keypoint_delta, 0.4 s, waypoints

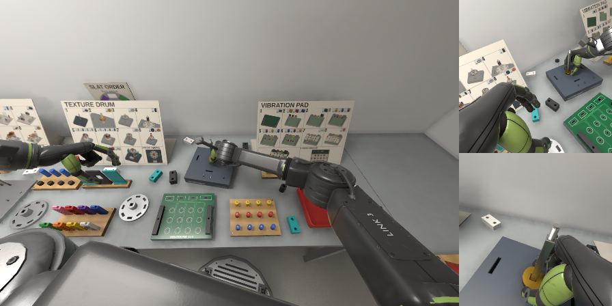R -79 556 463, -41 91 9, 20 0 98, 23, tips 16 19 124, 15 70 125, 6 45 63, -10 43 56, -22 42 51. L -365 377 261, 41 91 -10, -25 0 -97, 52, tips 15 -14 124, 24 -80 125, 6 -81 125, -10 -40 66, -21 -39 60. Base. Camera 611, 0 75 66, 100 0 0

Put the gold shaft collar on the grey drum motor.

R499501500498500484504500516t499488500i500514500m500498507r500499504l500499503 L501500499498500498499500507t500501500i500500500m500500500r500499499l500501500 B500500500
